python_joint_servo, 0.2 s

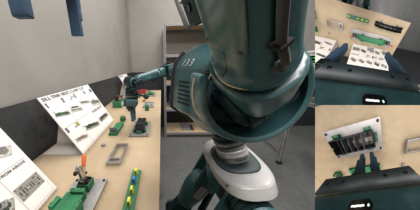R joints 97 77 -107 123 -94 81 -133, 358 -324 88, 0 0 -100, 0 100 0, 15. L joints 141 43 -96 93 131 -115 57, 359 211 456, 0 0 -100, 0 100 0, 110. Torso joints 415. Base. Camera 193 468 386, 3 -96 -27, -100 -2 -2
right.servo_j([1.696, 1.335, -1.866, 2.150, -1.641, 1.409, -2.325])
right.gripper.move(0.015)
left.servo_j([2.459, 0.755, -1.682, 1.627, 2.281, -2.009, 1.002])
left.gripper.move(0.110)
torso.move(0.415)
base.move(0.000, 0.000, 0.000)

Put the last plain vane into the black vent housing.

right.servo_j([1.678, 1.226, -1.843, 2.029, -1.614, 1.400, -2.340])
right.gripper.move(0.016)
